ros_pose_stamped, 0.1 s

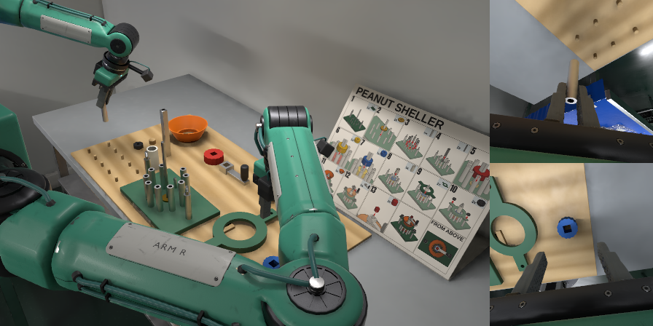R 483 -381 150, 0 0 -100, -17 -98 0, 70. L 555 313 157, -20 39 -90, -90 -44 0, 15. Camera -71 -777 723, 63 55 -54, 66 -75 1
right_pose: {position: {x: 0.4831, y: -0.3811, z: 0.1499}, orientation: {x: -0.996, y: 0.088, z: 0.002, w: 0.001}}
right_gripper: {position: 0.0700}
left_pose: {position: {x: 0.5546, y: 0.3134, z: 0.1571}, orientation: {x: -0.828, y: 0.515, z: 0.191, w: 0.117}}
left_gripper: {position: 0.0150}

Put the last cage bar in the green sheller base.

right_pose: {position: {x: 0.4835, y: -0.3811, z: 0.1498}, orientation: {x: -0.996, y: 0.088, z: 0.002, w: 0.001}}
left_pose: {position: {x: 0.5514, y: 0.3030, z: 0.1870}, orientation: {x: -0.828, y: 0.514, z: 0.192, w: 0.117}}
left_gripper: {position: 0.0118}
